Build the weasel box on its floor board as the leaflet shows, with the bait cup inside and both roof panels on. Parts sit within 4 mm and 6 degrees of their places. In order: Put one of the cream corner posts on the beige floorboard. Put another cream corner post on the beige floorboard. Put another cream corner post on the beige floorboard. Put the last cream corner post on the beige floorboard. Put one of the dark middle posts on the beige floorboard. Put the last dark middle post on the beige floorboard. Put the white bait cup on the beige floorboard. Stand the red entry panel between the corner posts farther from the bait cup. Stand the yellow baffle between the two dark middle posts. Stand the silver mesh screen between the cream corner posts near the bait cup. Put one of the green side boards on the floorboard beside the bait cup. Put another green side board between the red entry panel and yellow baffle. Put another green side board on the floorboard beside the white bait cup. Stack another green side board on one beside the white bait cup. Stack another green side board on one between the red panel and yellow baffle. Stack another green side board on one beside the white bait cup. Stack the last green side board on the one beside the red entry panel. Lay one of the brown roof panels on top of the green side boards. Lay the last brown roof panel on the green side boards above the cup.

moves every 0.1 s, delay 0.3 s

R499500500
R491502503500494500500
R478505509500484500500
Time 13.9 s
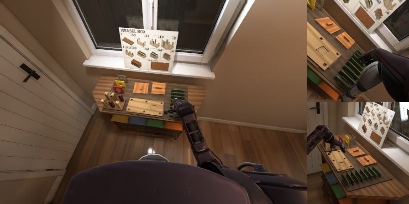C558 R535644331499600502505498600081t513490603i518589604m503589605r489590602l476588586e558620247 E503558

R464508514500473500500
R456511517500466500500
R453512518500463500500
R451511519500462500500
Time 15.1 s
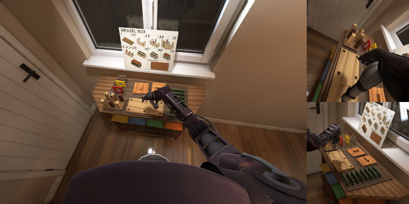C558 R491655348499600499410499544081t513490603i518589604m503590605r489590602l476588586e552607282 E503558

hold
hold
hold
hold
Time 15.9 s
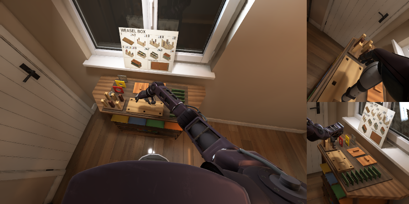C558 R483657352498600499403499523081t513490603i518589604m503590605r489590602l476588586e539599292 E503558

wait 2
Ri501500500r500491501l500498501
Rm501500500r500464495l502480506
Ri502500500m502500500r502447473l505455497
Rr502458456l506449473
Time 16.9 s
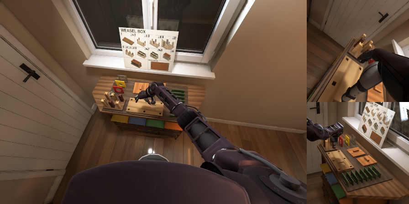C558 R483657352498600499403499523081t513490603i520589604m505589605r491534568l482534572e539599292 E503558

R499499499
Rr500500498
R499499499r500500499e503506500
Re505511501
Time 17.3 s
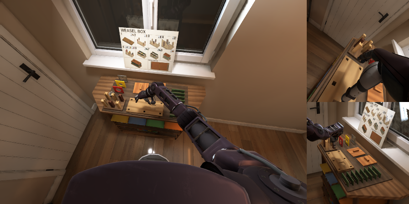C558 R483657352498600499403499523081t513489603i520589604m505589605r491534557l482532551e539599292 E503558

Re507515501
Re507515501
Re507517502
Re507518502
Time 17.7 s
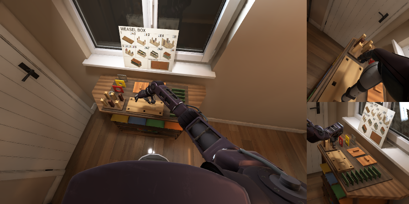C558 R483654352498600499403499523081t513489603i520589604m505589605r491534556l482533550e540599292 E503558

R499499499e506519503
Re506519503
Re506518504
Re505518504
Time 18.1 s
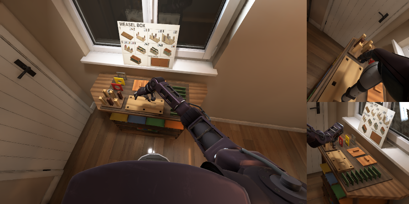C558 R483646352498600499403499523081t513489603i520589604m505589605r491534556l482533550e543598293 E503558

Re504517504
Re503516504
Re503513504
R499500499e502511504
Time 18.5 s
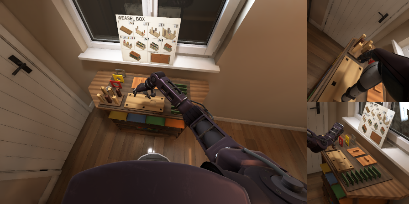C558 R483637352498600499403499523081t513489603i520589604m505589605r491534556l482533550e545596294 E503558

Re502509503
Re501507502
R499500499
hold
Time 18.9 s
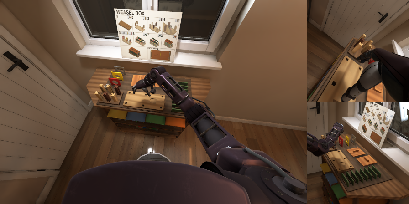C558 R483630352498600499403499523081t513489603i520589604m505589605r491534556l482533550e547595296 E503558

hold
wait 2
B501506501
B504517503
B507529504
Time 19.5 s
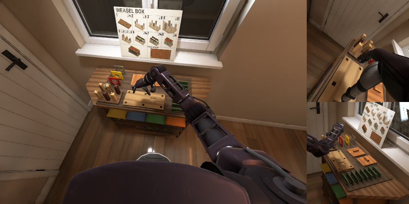C558 R483628352498600499403499523081t513489603i520589604m505589605r491534556l482533550e547595296 E503558

B509540506
B511549508
B513556509
B514561509
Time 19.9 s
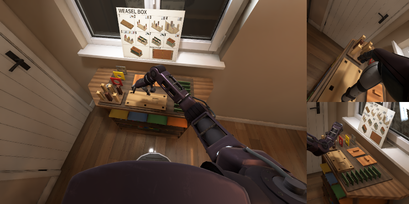C558 R481628352498600499403498523081t513489603i520589604m505589605r491534556l482533550e545595297 E503558

B515565510
B515565510
B514564510
B513559509
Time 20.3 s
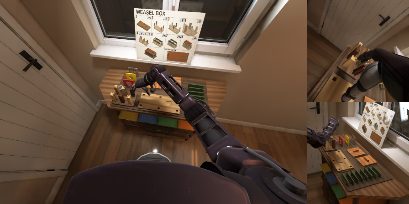C558 R482628352498600499403499523081t513489603i520589604m505589605r491534556l482533550e546595297 E503558

B512553509
B510544507
B508534505
B506523503
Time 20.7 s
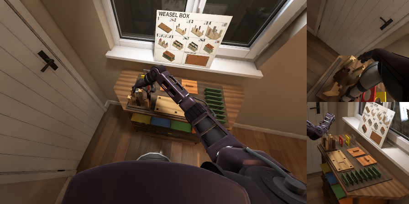C558 R483629351499600499403499523081t513489603i520589604m505589605r491534556l482533550e548595296 E503558

B503511502
hold
hold
hold
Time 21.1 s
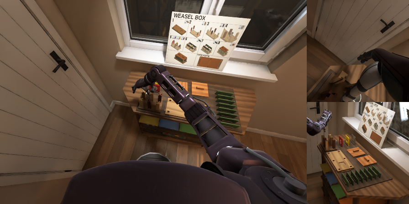C558 R483629351499600499403499523081t513489603i520589604m505589605r491534556l482533550e548595296 E503558

hold
hold
hold
hold
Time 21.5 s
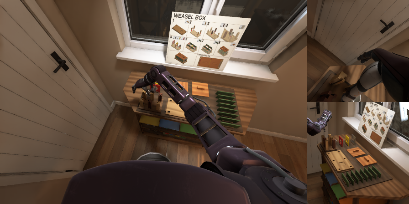C558 R482628352498600499403498523081t513489603i520589604m505589605r491534556l482533550e546595297 E503558

hold
R498513498t500509501i500488501m500491500e503500500
R497527498t500512501i500485501m500488500e504499500
R497533498t500514501i500487500m500488500e503500500
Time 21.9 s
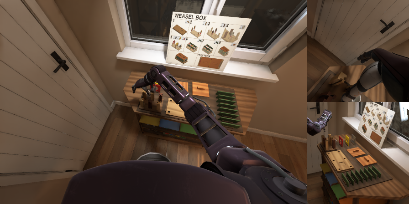C558 R483629352498600499403499523081t513489603i520589604m505589605r491534556l482533550e547595296 E503558

R498529499t500512500i500489500m500488500e499502499
R498518499t500512500i500488500m500488500
Rt500511500i500495500m500488500
Rt500504500i500495500m500495500
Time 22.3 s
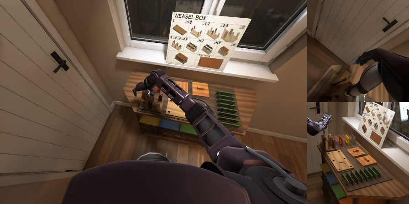C558 R482635351499600499403499523066t513499605i520576605m505580605r491534556l482533550e548595296 E503558

Rt500503500m500496500
R500500499t500503500
Rt501517496i499492498m500491497r500500498l500500498
Rt500506499i500497499m500496499r500500499l500500499
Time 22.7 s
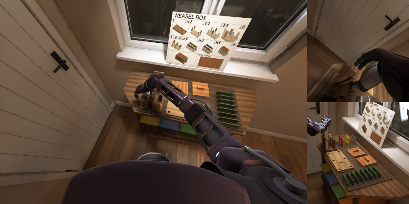C558 R482641351498600499403499523039t513514605i520565605m505565605r491534556l482533550e547595296 E503558

Rt500497500i500502500m500502500l500500501
R500499499r500500501l500500501
Rm500503501
hold
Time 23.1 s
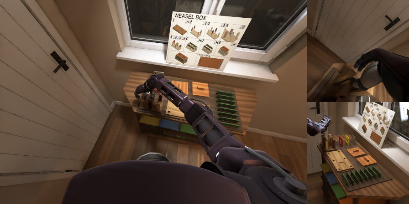C558 R482641351498600499403499523021t513524603i519558604m505558604r491534555l482533549e547595296 E503558

hold
R498503500500499500500
R496506500
R496511500
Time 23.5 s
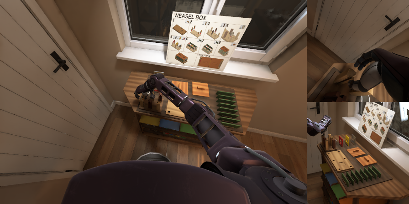C558 R482641351498600499403499523033t513516604i520562605m505563605r492534556l482533550e547595296 E503558

R497516499
R499518499
R500515499t500504500i500496500m500495500
R499509499
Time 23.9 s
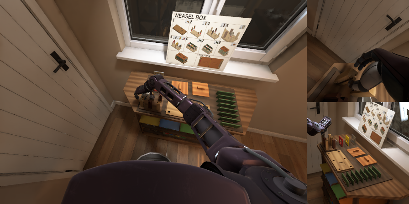C558 R481645351498600499403499522034t513516604i520562605m505563605r492534556l482533550e546595296 E503558

Rt500504500i500496500m500495500
Rt500503500i500496500m500495500
Rt500503500i500496500m500495500
R500500499t500503500i500496500m500495500
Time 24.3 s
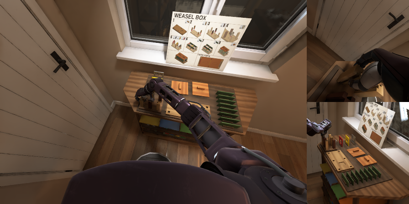C558 R481650351498600499403499522027t513519604i520559605m505558605r492534556l482533550e543597295 E503558

R500498499t500499500i500496500m500500499
R499489500i500496500m500501499
R499477500t500503500i501500500m500498500
R500464500501502500500t500508498i500500499m500495499r500500498l500500498
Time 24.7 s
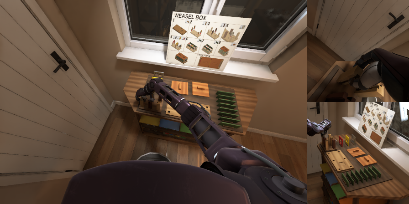C558 R481650351498600499403499522021t513521604i520555605m505554606r492534556l482533550e543597295 E503558

R503456500500504500500t500507499m500496500
R511450501500510500500t500505499i499498499r500500497l501500498e527484509
R519449502500516500500m500496499l501501498e533482508
R531454505500524500500t500506499r500500498
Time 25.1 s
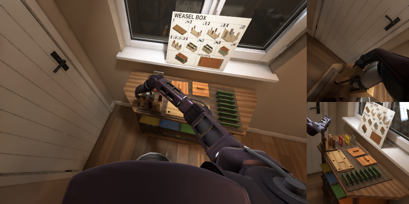C558 R481640351498600500403498524020t513522604i520554605m505554605r492534555l482533549e546595296 E503558

R540462508499531501500r500501498l500501498e537489498
R543476508499535501500e538490495
R543486508500537500500m500496498r500501498e536488494
R539495507500538500500e529488494
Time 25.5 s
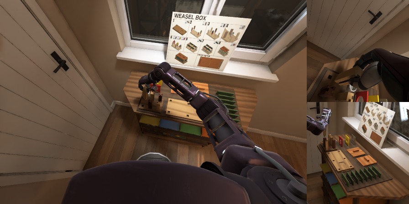C558 R491621353498600500412498548019t513522604i520554605m506554606r492534552l482534547e558590298 E503558

R538499508500538500500e525486496
R538504508499538500500e522483499
R541509509499538500500e520482500
R544517509500537500500e516488497
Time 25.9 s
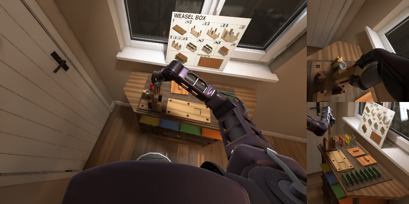C558 R509616357498600501447498585019t513522604i520554605m506554605r492535550l482534545e572586296 E503558

R543527509500534500500e511495496
R537540507500528499500e504506494
R527547506500520499500e496515493
R515546503500512500500e492518493
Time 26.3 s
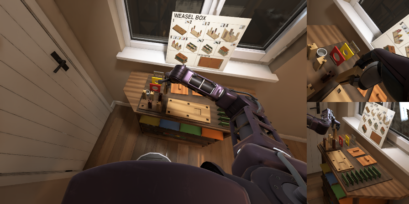C558 R526621360498600502496498600019t513522604i520554605m506554605r492535550l482534545e580580295 E503558

R506539501500506500500
R500525499
R499512499
R499504498
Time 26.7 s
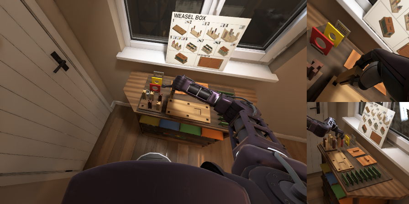C558 R537639362499600501521499598019t513522604i520554605m506553605r492535550l482534545e580584292 E503558

R499501499501500500500
hold
hold
hold
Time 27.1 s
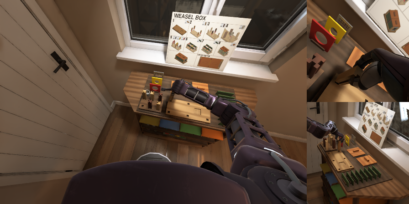C558 R537644362499600501522499597019t513522604i520554605m506553605r492535550l482534545e578587292 E503558

hold
hold
R498498499
Rt501506499i500499500m499495498
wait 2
R498501499498500498500
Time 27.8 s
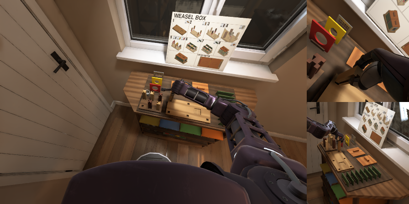C558 R537644362499600502522498597019t513522604i520554605m506553605r492535550l482534545e578587291 E503558

R498503499497501496500
R498504499
R499504499499500498500
R499504499
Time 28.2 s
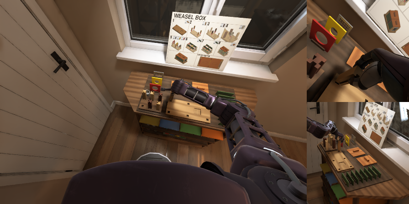C558 R536644362500600501522499597019t514522604i520554605m505553605r492535550l482534545e578587292 E503558

R499504499
Rt499506499i500498500
hold
hold
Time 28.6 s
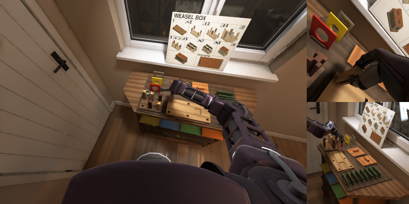C558 R536646362503600499523500597019t514522604i520554605m505553605r492535550l482534545e576587293 E503558

hold
R499502499500499500500
R499505499500498500500
R499506499
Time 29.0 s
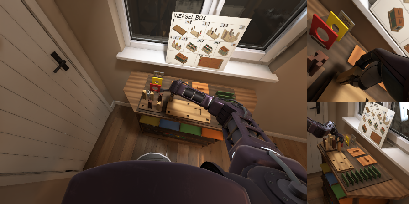C558 R536646362503600499523500597019t513522605i520554605m505553605r492535550l482534545e576588293 E503558

R499504499t499505499i500499500m500497499
Rt500502500m500499500
Rt500499500i500501500m500501500
Rt500497500i500503500m500503500
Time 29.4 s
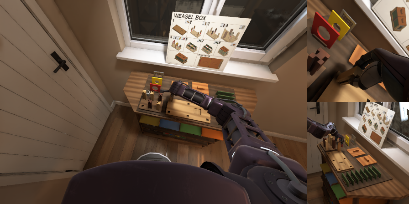C558 R536648362503600499521500598019t513522605i520554605m505553605r492535550l482534545e575588292 E503558

Rt500495500i500506500m500505500
Rt500494500i500507500m500508500r500500502l500500501
Rt500497500r500498503
Ri500503500l500500501
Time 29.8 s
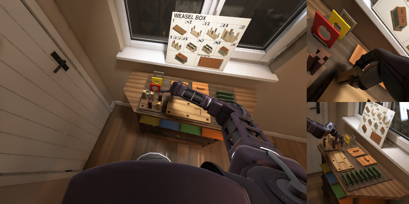C558 R536649362503600499521500598024t513519605i520556605m505556605r492535550l482534545e575588292 E503558

Rr500499502l500500501
R499493500r500500502l500500501
R498480500l500500501
R489474501r500501502l501499503
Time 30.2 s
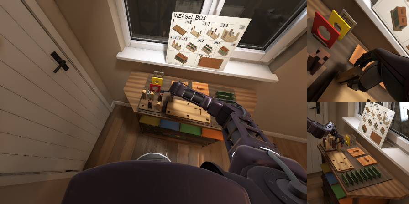C558 R536649362503600499521500598034t513516605i520562605m505563605r492533553l482534546e575588292 E503558

R473478502500500501500
R456488503500500501500l500500501e473499516
R446494505501501501500l500500501e462501518
R441498506e454502516
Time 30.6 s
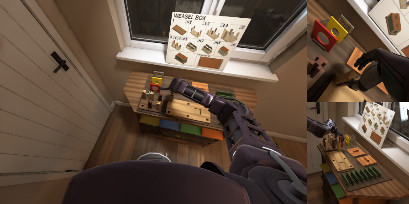C558 R534642363503600499521500598034t513516605i520563605m505563605r492533555l482533549e576587293 E503558

R441499505501501501500e451502513
R441498504
R442498504502501501500
R448501505
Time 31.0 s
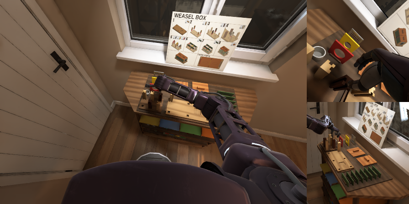C558 R513639365501600500522500598034t513516605i520563605m505563605r492534555l482533550e562587299 E503558

R458506504501500501500e457492504
R472507503501500501500e471490504
hold
R497501500
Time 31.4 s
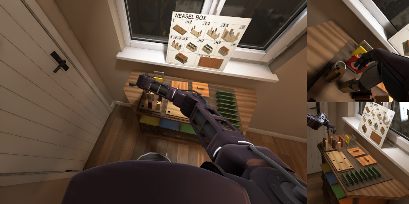C558 R491640367500600501523499597034t513516605i520563605m505563605r492534555l482533550e541586303 E503558

hold
hold
R500510498e498501499
R501521498e495502498
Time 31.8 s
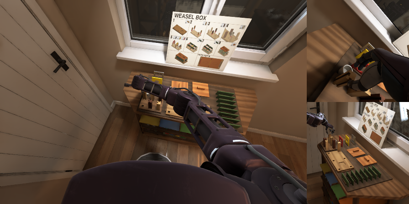C558 R486641368499600502523498597034t513516605i520563605m505563605r492534555l482533550e533584304 E503558

R501523499e493503497
R501517500
R500509499
hold
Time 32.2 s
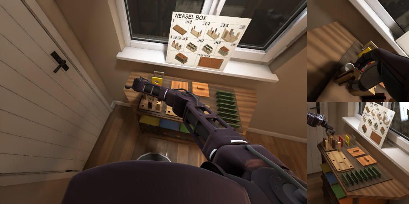C558 R487647368499600502523499597034t513516605i520563605m505563605r492534555l482533550e532584303 E503558

hold
Rt500506500i500495500m500495500
hold
R499499499t499506500i500494500m500495500
Rt499505500i500494500m500495500
